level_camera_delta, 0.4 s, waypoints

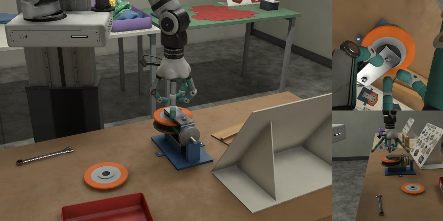R 26 522 1107, 0 100 0, 96 -1 28, 32, tips 0 -24 133, 113 -36 129, 14 19 133, -14 19 133, -113 -37 129. Camera 664, 0 45 89, 100 -1 0

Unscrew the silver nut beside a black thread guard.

R501494500500500500524t500488506i500500500m508511506r493511506l500500500
